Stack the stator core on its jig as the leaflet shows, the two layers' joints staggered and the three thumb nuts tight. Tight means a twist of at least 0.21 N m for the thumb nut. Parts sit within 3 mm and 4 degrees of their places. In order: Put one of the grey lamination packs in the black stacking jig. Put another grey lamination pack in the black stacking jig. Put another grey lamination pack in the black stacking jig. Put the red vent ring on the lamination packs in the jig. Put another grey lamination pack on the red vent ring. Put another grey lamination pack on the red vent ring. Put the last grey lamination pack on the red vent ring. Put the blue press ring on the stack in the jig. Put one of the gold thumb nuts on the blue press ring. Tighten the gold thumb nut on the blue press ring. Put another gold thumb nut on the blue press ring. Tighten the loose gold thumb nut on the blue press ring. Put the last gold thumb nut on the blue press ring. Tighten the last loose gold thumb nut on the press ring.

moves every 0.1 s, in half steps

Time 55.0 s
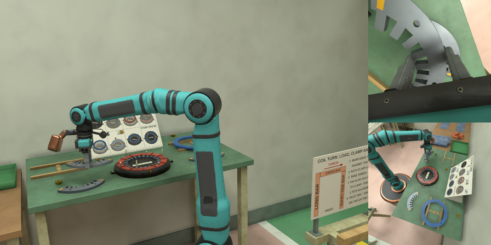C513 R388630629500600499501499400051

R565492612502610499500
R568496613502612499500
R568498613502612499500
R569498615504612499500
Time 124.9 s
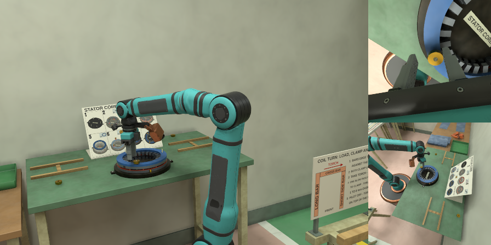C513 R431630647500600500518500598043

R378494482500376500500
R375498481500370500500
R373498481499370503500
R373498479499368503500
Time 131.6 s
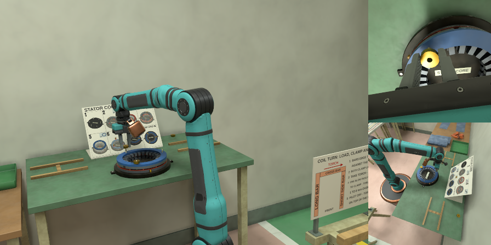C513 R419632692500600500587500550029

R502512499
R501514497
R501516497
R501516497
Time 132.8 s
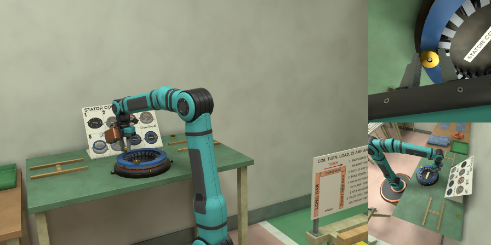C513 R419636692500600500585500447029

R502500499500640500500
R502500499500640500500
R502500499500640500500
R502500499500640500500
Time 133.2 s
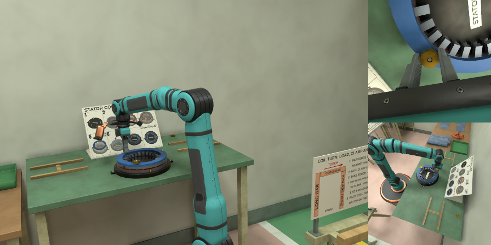C513 R419637692500600500520500402029

R502500499500640500500
R502500499500640500500
R502500499500640500500
R502500499500640500500
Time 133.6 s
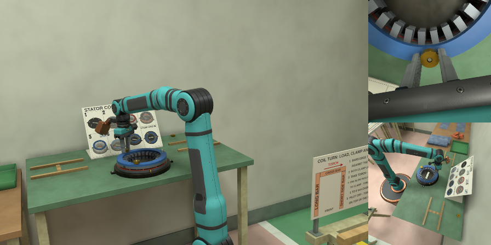C513 R419637691500600500443500418029

R502500499500640500500
R502500499500640500500
R502500499500640500500
R502500499500640500500
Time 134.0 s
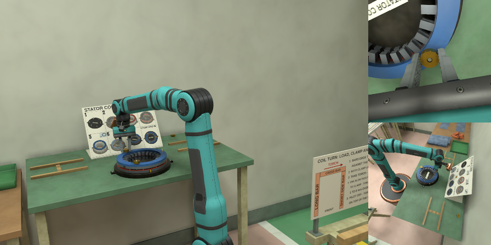C513 R419637691500600499401500484029

R502500499500640500500
R502500499500640500500
R502500499500640500500
R502500499500640500500
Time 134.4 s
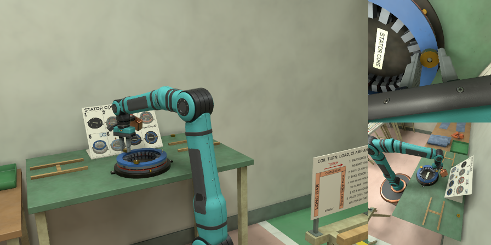C513 R419637691499600500420500560029

R502500499499640498500
R502500499499640498500
R502500499499640498500
R502500499500640500500
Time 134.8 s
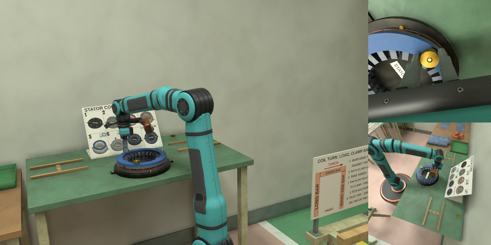C513 R419637691499600500488500599029

R502500499500640500500
R502500499500640500500
R502500499499612498500
R502500499498570501500
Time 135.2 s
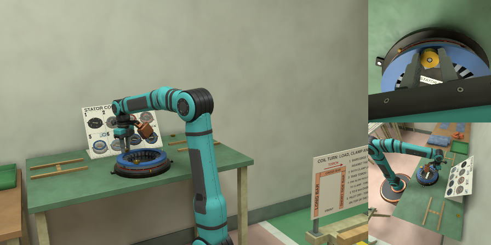C513 R419637692500600501557500582029

hold
hold
R502498499500502500500
hold
hold
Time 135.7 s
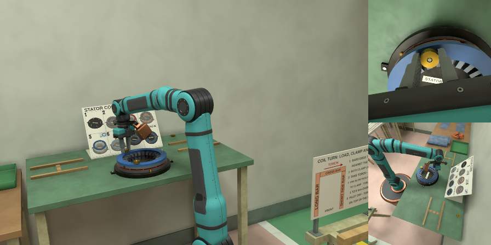C513 R419637692500600500564500577029

R502500499500498500510
hold
hold
R501496497500500500500
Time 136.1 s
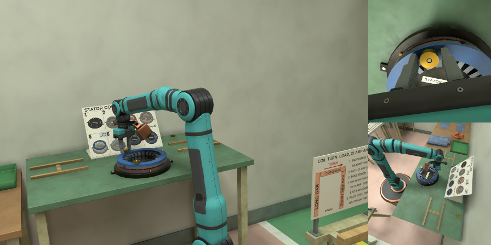C513 R419637692500600500563500578039

R501496497500490500500
R501496497500452500500
R502498499500408500500
R502498499500376500500
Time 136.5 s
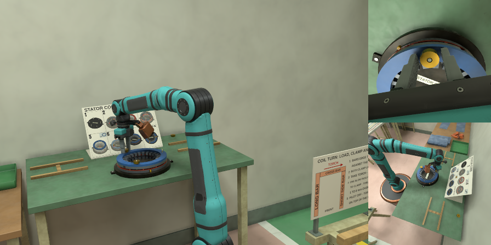C513 R419637692500600500536500593039

R502498499500362500500
R502498499500358500500
R501498497500358500500
R501498497502358499500
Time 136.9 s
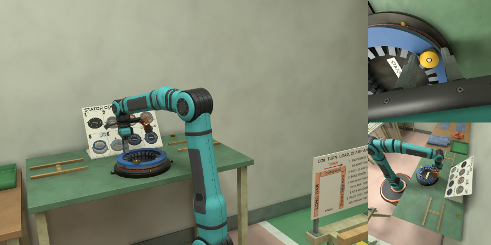C513 R419637692500600499458501591039

R501496497503358501500
R502496499501358502500
R502496499501358502500
R502498499500358500500
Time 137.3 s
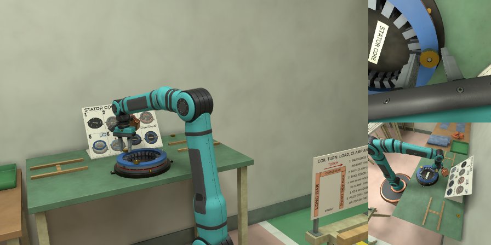C513 R419637692500600500405500531039

R502498499500358500500
R502498499500358500500
R502498499501358502500
R502498499501358502500
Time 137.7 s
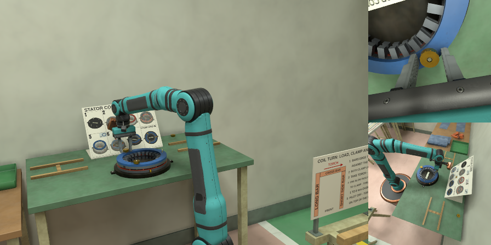C513 R419637692500600500412500452039

R501496497501358502500
R502496499500358500500
R502496499500358500500
R502498499498358501500
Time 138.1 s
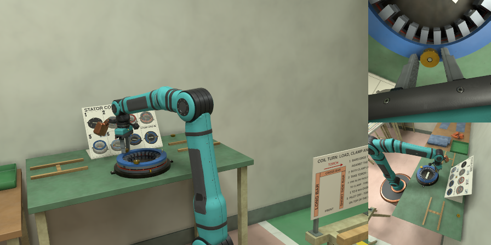C513 R419637692500600501475501403039

R502498499498358501500
R502498499498358501500
R502498499500358500500
R501498497500360500500
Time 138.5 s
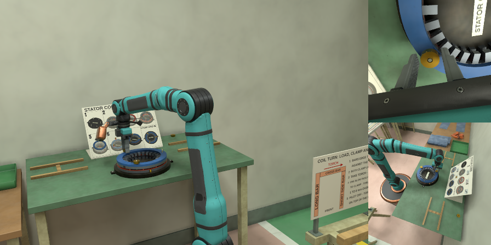C513 R419637692500600500554500416039

R501498497500360500500
R501498497500358500500
R502496499499358498500
R502496499499358498500
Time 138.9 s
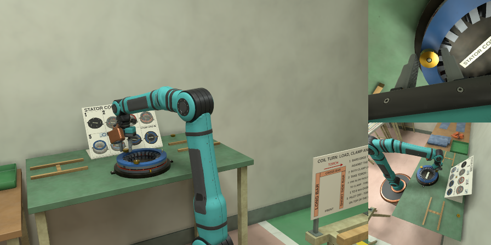C513 R419637691500600500598500481039

R500498500499358498500
R502498499500378500500
R502498499500412500500
R501498497500450500461
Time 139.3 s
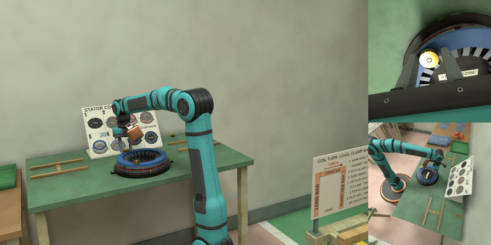C513 R419637692500600500589500545039

hold
R501498497500492500500
R502498499
R502498499500524500500
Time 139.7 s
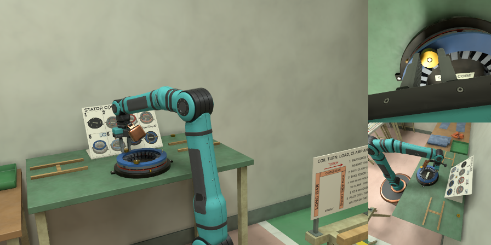C513 R419637691500600500587500550027

R502498499500566500500
R502498499500608500500
R502498499500630500500
R502498499500638500500
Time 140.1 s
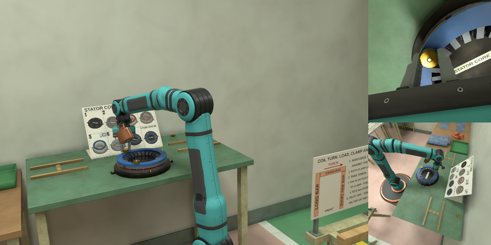C513 R419637691500600500600500494027

R502498499500638500500
R502498499500640500500
R502498499500640500500
R502498499500640500500
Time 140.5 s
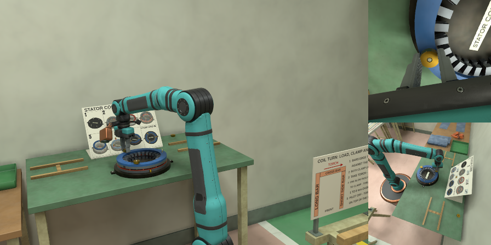C513 R419637691500600500565500424027

R502498499500640500500
R502498499500640500500
R502498499500640500500
R502498499500640500500
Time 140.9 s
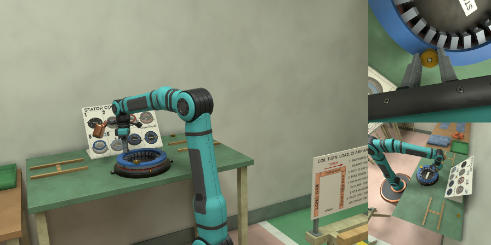C513 R419637691500600500490500400027

R502498499500640500500
R502498499500640500500
R502498499500640500500
R502498499500640500500
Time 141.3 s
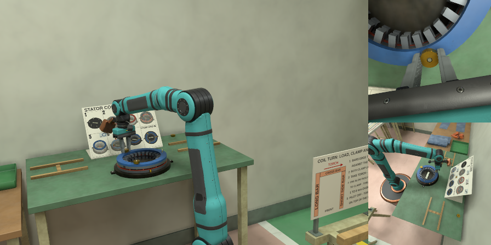C513 R419637691500600500421500438027

R502498499500640500500
R502498499500640500500
R502498499500640500500
R502498499500640500500
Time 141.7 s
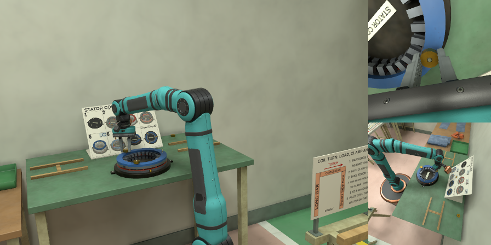C513 R419637691500600500401500514027

R502498499500640500500
R502498499500640500500
R502498499500640500500
R502498499500638500500
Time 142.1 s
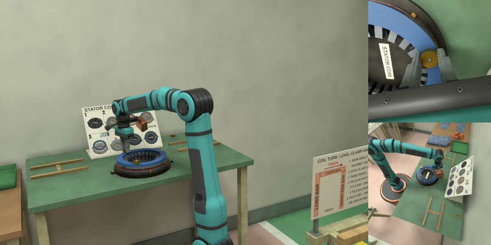C513 R419637691500600500442500581027

R502498499500638500500
R502498499500640500500
R502498499500640500500
R502498499500640500500
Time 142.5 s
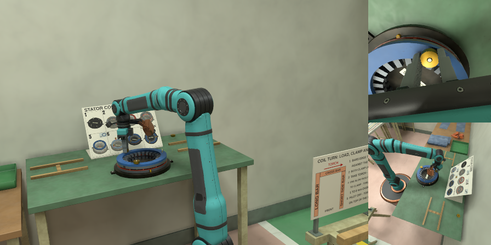C513 R419637691500600500518500598027

R502498499500630500500
R502498499500592500500
hold
hold
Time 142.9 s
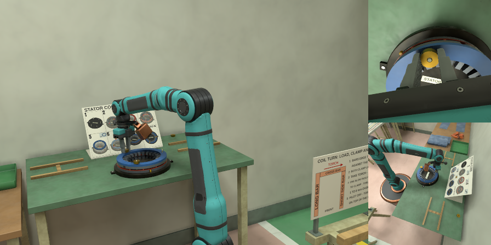C513 R419637691500600500562500578027

hold
hold
R502498499500500500512
hold
